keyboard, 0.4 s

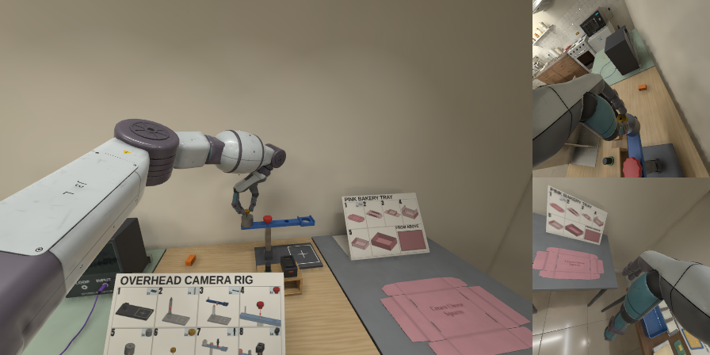R 755 205 98, 0 100 0, 41 0 91, 119, tips 21 -13 152, 30 130 154, 6 130 155. L -85 358 701, 2 100 0, 93 -2 37, 17, tips 21 -39 153, 31 -76 155, 6 -77 154. Base. Head 25 17. Camera 1451, 0 30 95, 100 0 0

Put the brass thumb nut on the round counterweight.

L> f5 s1 x15
